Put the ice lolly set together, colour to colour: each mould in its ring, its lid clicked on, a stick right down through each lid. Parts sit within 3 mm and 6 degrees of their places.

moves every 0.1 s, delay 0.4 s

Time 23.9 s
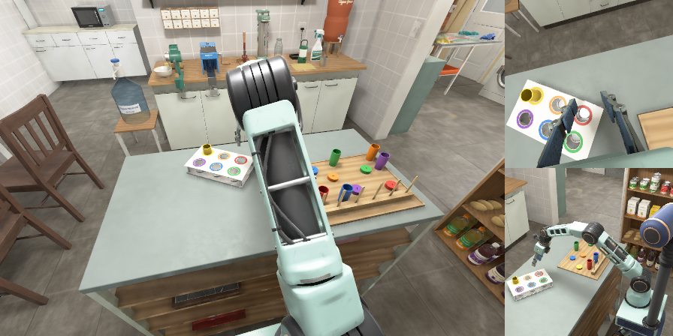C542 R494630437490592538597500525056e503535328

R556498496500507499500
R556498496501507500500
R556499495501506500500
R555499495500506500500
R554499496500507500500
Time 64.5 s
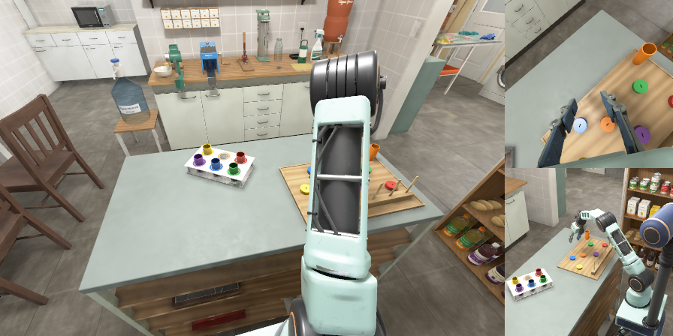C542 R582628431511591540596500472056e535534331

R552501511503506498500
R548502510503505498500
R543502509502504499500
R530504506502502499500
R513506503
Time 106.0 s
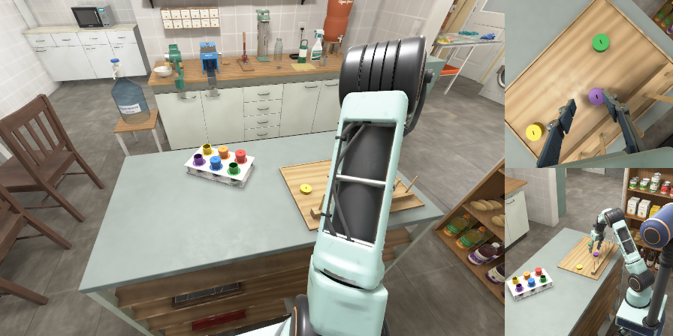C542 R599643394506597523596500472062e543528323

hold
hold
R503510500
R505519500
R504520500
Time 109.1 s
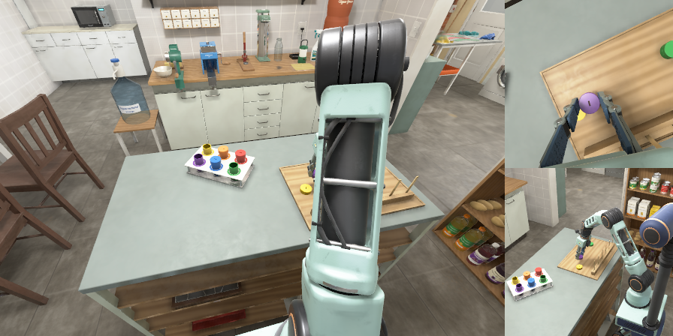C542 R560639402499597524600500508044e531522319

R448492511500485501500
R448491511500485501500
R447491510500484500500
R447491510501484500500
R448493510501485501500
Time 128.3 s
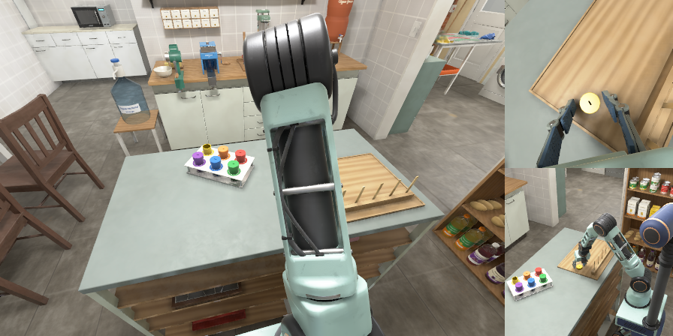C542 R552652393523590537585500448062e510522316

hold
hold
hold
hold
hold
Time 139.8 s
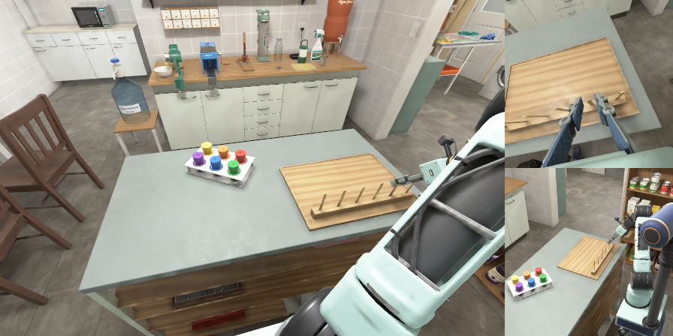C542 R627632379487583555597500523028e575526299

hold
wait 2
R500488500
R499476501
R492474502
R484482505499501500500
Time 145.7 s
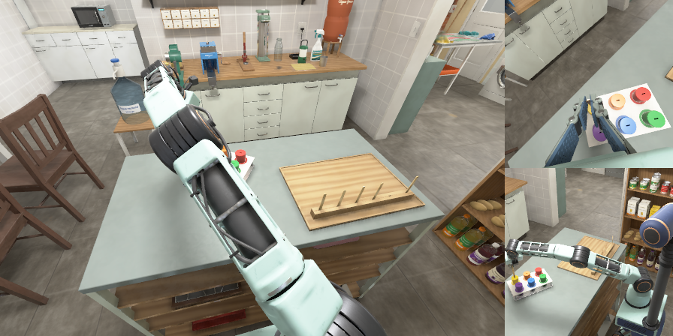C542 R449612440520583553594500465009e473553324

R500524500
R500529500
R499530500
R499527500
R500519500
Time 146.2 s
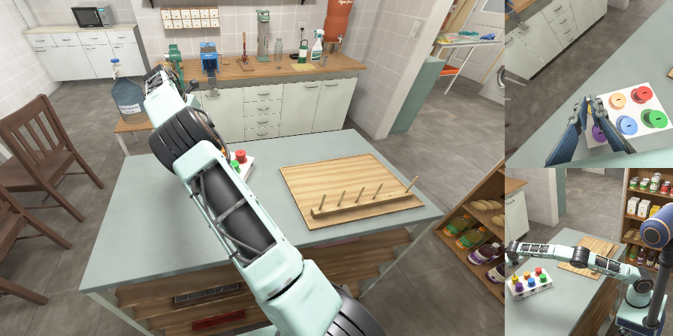C542 R449616440520583552594500465009e472554324

R501512500
R500506500
R500504500
hold
hold
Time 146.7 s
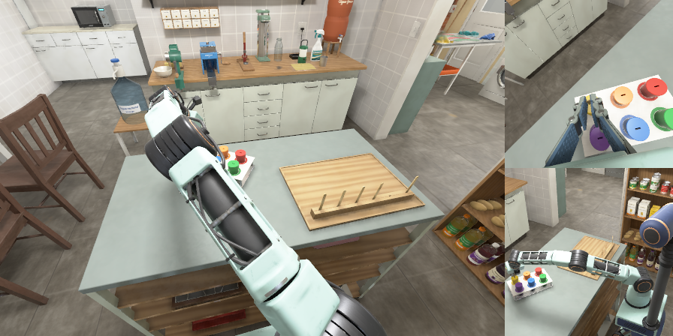C542 R449630440520583553593500464009e470557324

R500501500
hold
hold
hold
R500500500
hold
hold
hold
R500500500500500500519
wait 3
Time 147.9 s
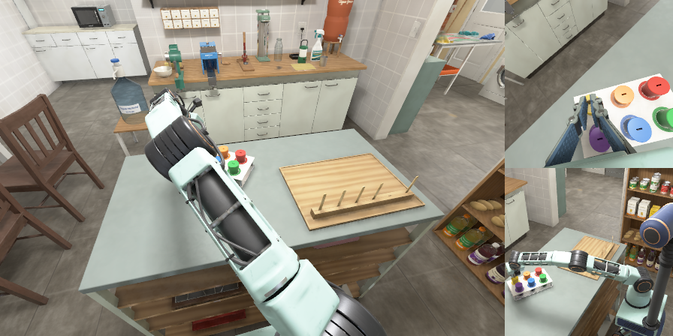C542 R448631440520583553593500465009e469558324

hold
hold
R500498500
R500488500
R503480499
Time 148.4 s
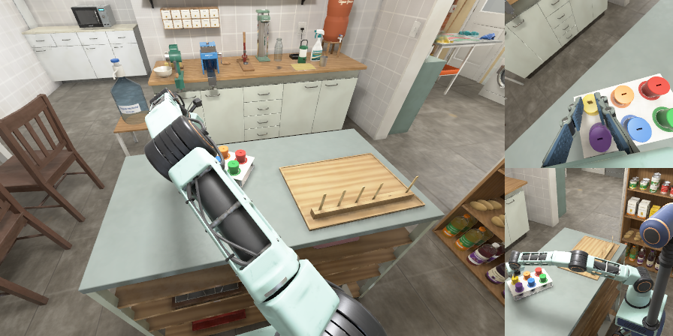C542 R448631440520583553593500465028e469558324

R511481493499498500500
R522487485499497500500
R533490477499496500500
R541493471498494501500
R545496468498493501500
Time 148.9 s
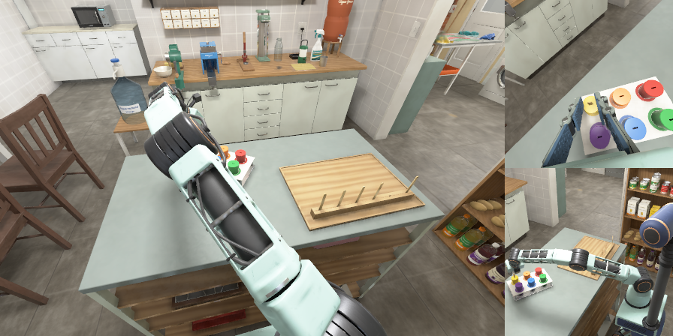C542 R449625440519583553594500465028e470556323

R545497467498494500500
R544498467497494500500
R545498468497493500500
R546498468497493500500
R544498468497493500500
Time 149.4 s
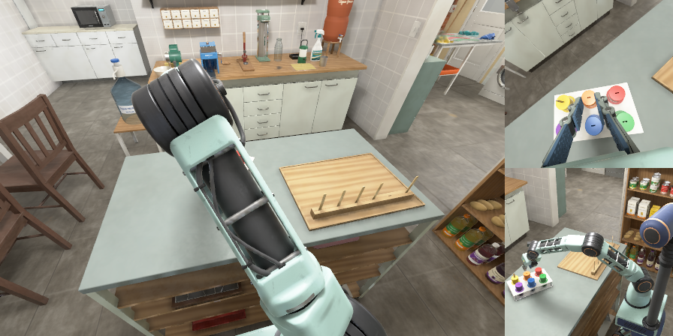C542 R470621426513584553597501475028e479532311

R544499469497493500500
R544499469497493500500
R544499468497492500500
R544498469497492500500
R545499469497493500500
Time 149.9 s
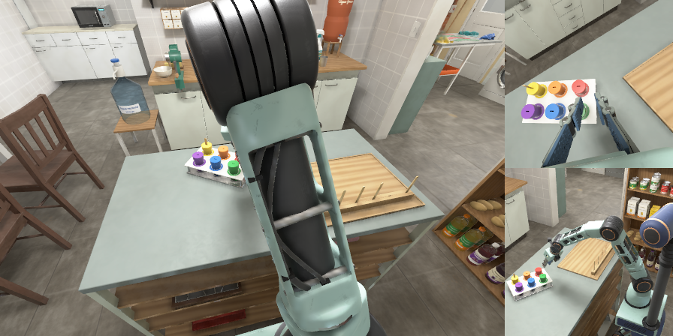C542 R492620410506585552599501487028e499515299

R545499468497493500500
R544499469497492499500
R545500469497492499500
R545500469497493500500
R545500468498493500500
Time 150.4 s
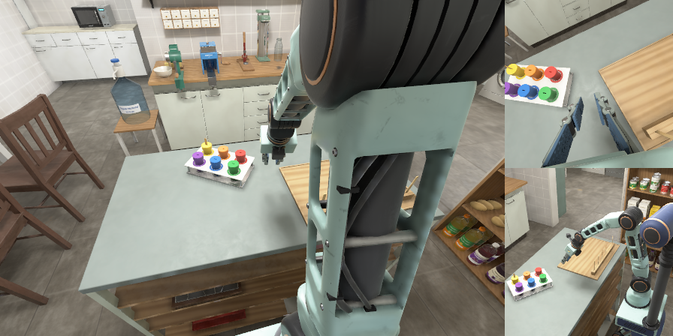C542 R517619393499587549600501501028e519506287

R545501468498493499500
R543502470498494499500
R538503474498495499500
R530505479498496500500
R515506489
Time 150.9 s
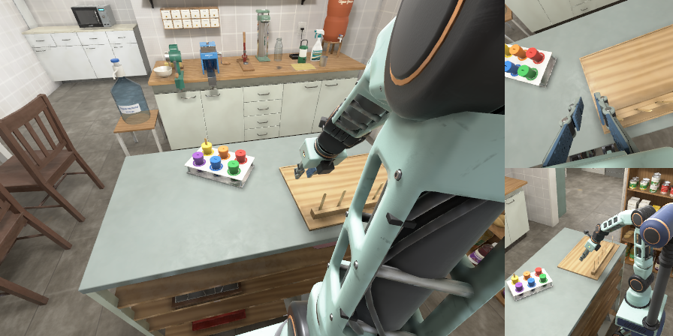C542 R544618374492589545599501516028e528504275

R504507497499499499500
R500505500
R500502501
hold
hold
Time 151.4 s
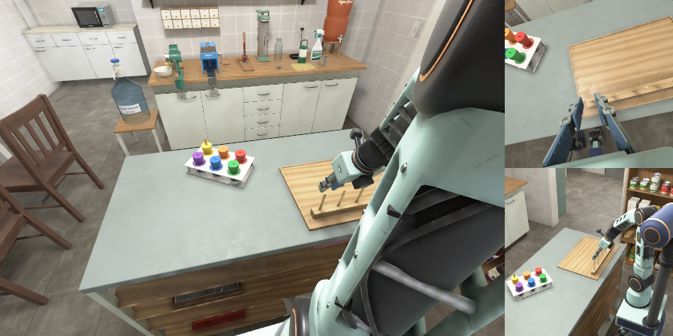C542 R559620363489590543597501523028e531503273

R500502500
R500508502
R500514503
R500517503
R499517501
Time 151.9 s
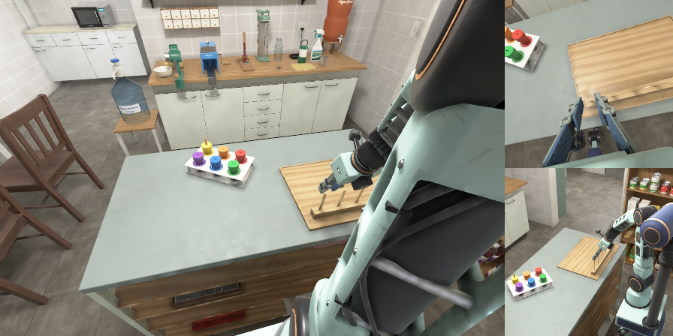C542 R559621363490590543597500523028e531504274

R499514500
R500511499
hold
hold
R500500500
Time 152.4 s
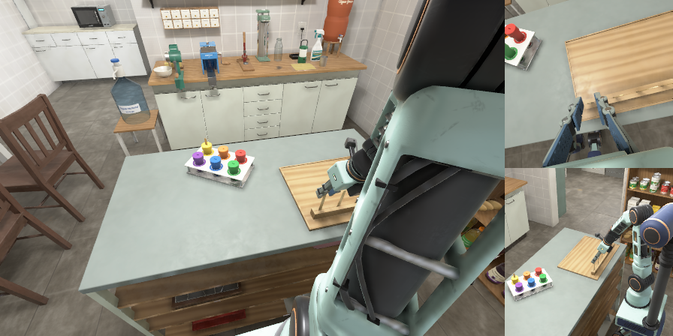C542 R559629364490590542597500523028e532505281

R500501500500500500472
hold
R500500500
hold
hold
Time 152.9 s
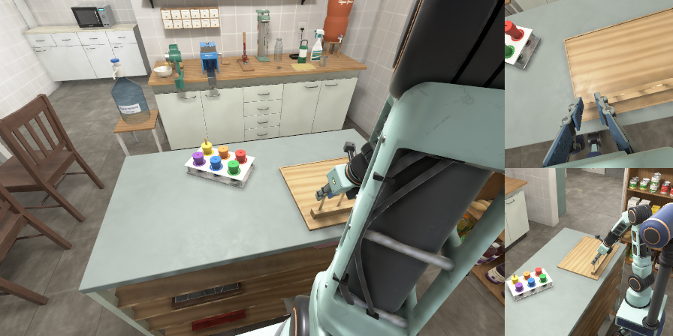C542 R559631364490590542597500523028e533505283

hold
hold
hold
R500487500
R499475501
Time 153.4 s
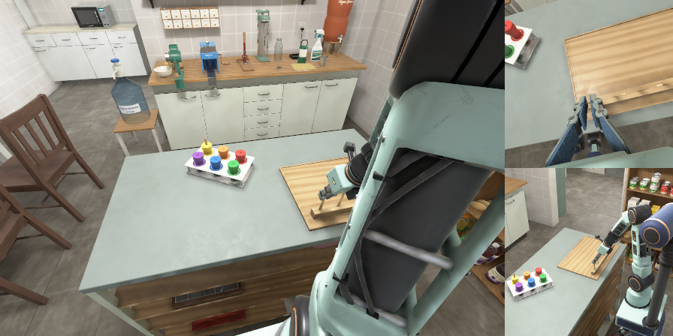C542 R559631364490590542597500523009e533505283

R493474503500501500500
R485480508500502500500
R471484516500504500500
R459486521500505500500
R454487523500506500500
R453488524501507500500
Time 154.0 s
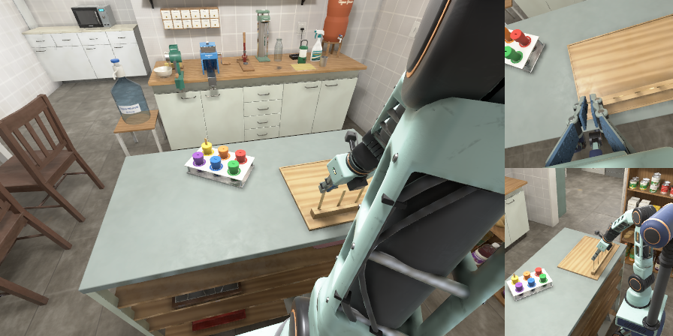C542 R557622365490590543598500522009e531504276

R452490524501507500500
R452491524500507501500
R452491524500508501500
R452491525501508501500
R452491525501508500500
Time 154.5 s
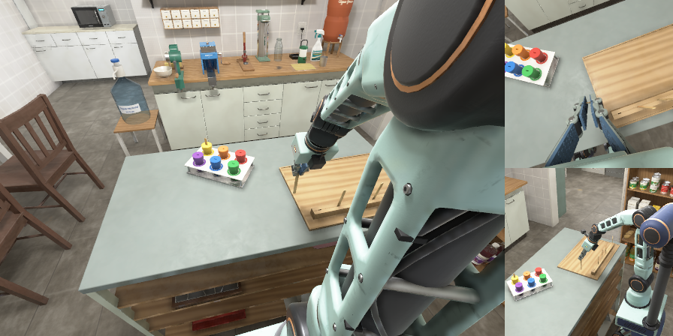C542 R536615376495590543599499513009e527503273

R452492524501508500500
R451492525501508500500
R452493524501508501500
R452493524501508501500
R452493525501508501500e469515524
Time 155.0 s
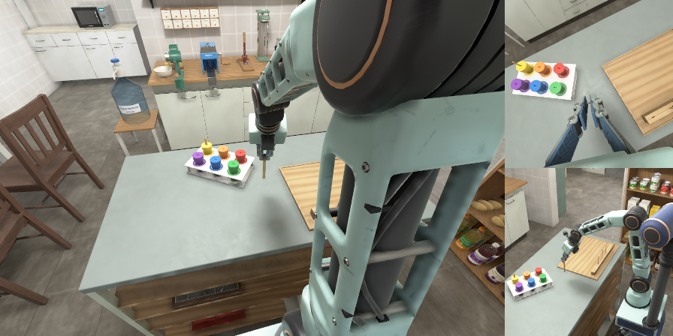C542 R510611389501590543600500499009e521505282

R451493525501507500500
R452494524501507500500
R452495525501507500500
R451496525501507501500
R451496525501506501500
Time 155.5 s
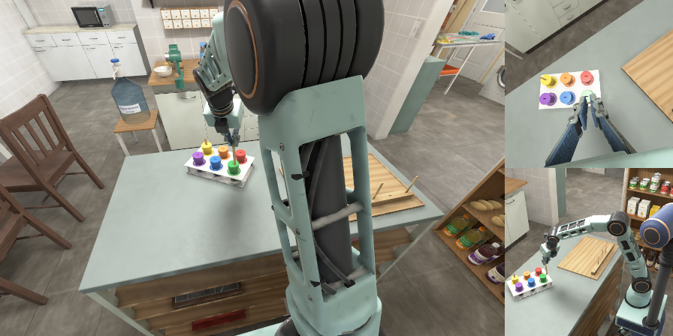C542 R480606404508590543598500482009e507511296

R452497525501505500500
R459501521501505500500
R467505517501504501500
R482507510
R495509504501500500500
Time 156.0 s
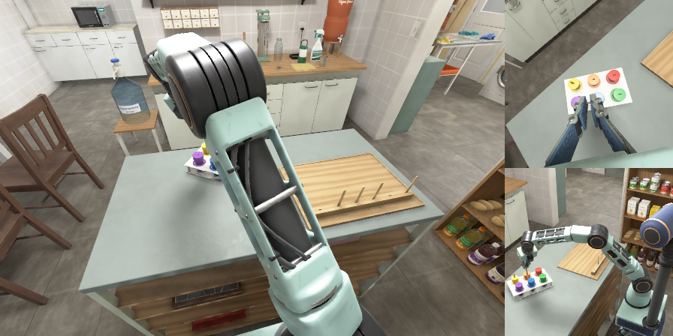C542 R454604417513590541595500470009e489526311

R500506501
R501504500
R501502500
hold
R500500500
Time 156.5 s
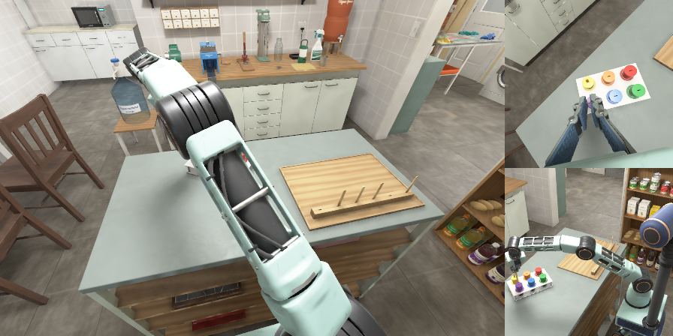C542 R442607423515590541594500465009e479541320

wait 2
R501505501
R502509502
R502510502
R501508501
R500505500
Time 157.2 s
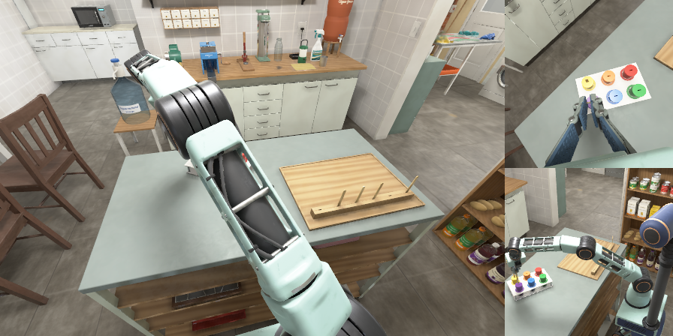C542 R442608423515590541594500465009e479541320

hold
hold
hold
R500506500
R500514500
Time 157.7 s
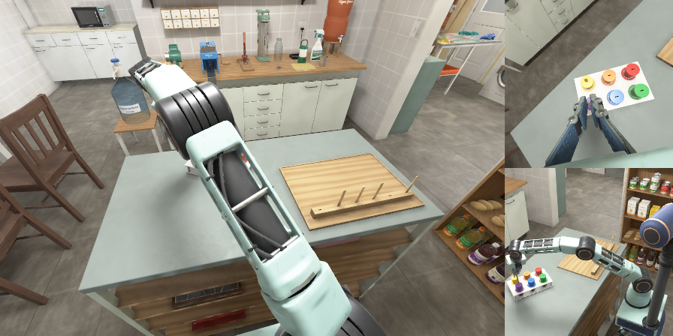C542 R443612423515590541594500465009e479541320

R500524500
R499529500
R499530500
R500527500
R500519500
R500512500
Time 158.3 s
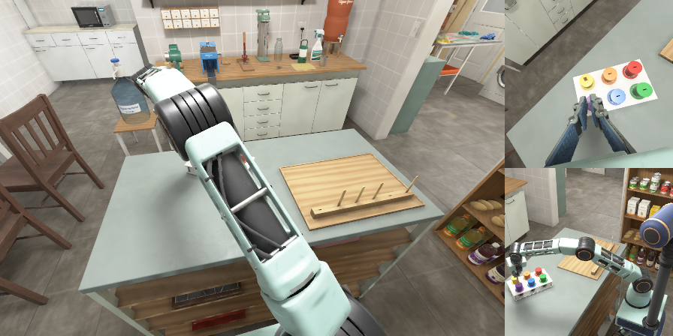C542 R443616423515590541594500465009e478542321

R500506499
R500503499
hold
hold
R500502500499500500519
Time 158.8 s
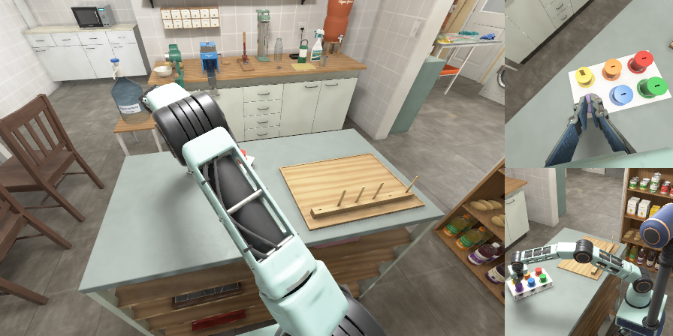C542 R443630423515590541594500465009e476546322

hold
hold
R500499500
hold
hold
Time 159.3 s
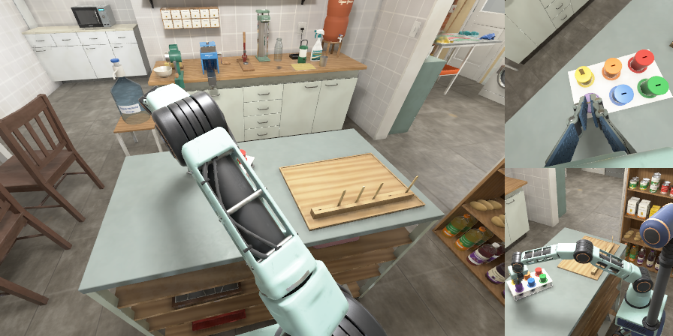C542 R443631423515590541594500465011e476546322

R500494500
R500482500
R507477498500499500500
R519483495500498500500
R533489491500497500500
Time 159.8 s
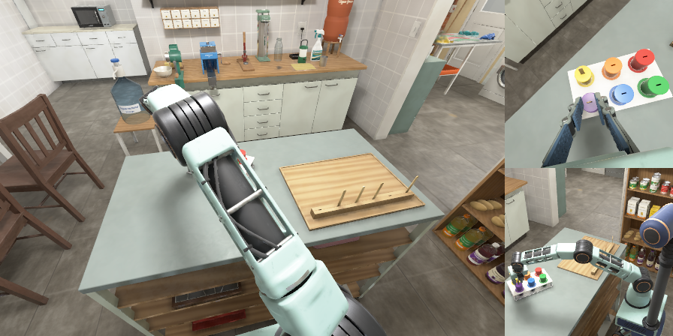C542 R443631423515590541594500465028e476546322

R546493488500496500500
R552495485499496500500
R552496485498496500500
R553497485498495500500
R553497485499495500500
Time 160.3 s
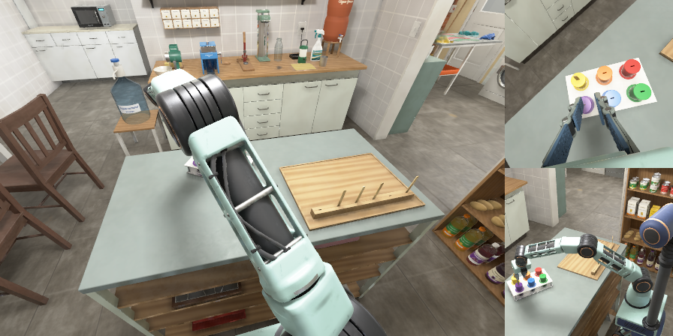C542 R451623421514590541595500468028e482536318

R553498485499495500500
R554498485498495500500
R554498485498494500500
R552498485499494500500
R552499485499495500500
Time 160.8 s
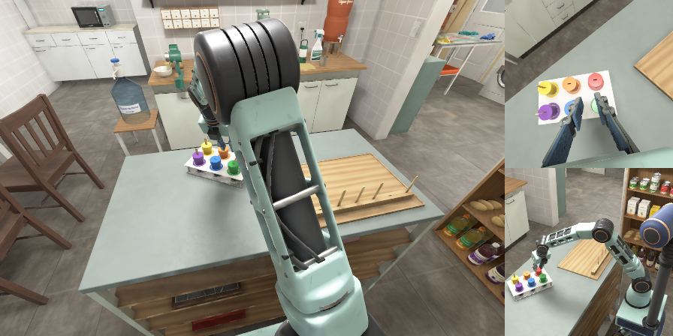C542 R479621413510590542597500477028e499520309

R553499485498495500500
R553499485498494500500
R553499485499494500500
R553498485499494500500
R552499485499494500500
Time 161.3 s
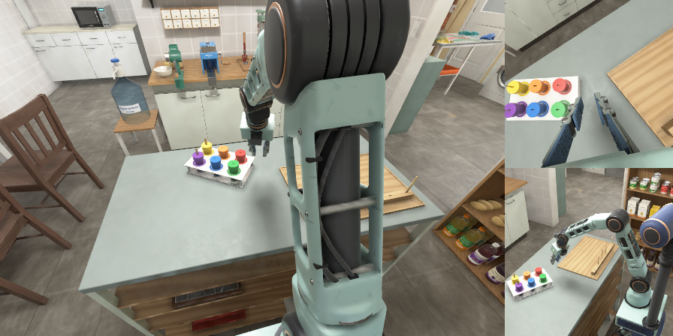C542 R509619405505591542599500487028e516511300

R553500485498494500500
R553499486499494500500
R553499486499494499500
R552500485499494499500
R553500485499494500500
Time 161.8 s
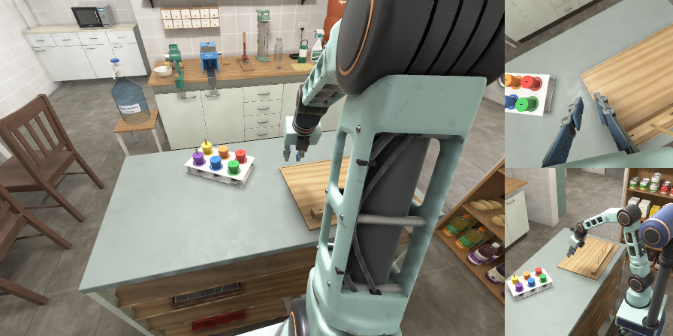C542 R535619398501591541600500497028e530508294

R553500485499494500500
R554500485499495500500
R552500486499495499500
R554501485499495499500
R554502485499495500500
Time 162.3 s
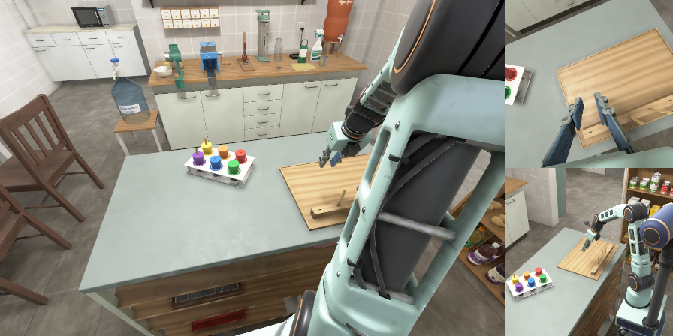C542 R564618389496592539600500509028e540509292

R551503486500496500500
R542503488500497500500
R529504492500498499500
R513506497
R502505500
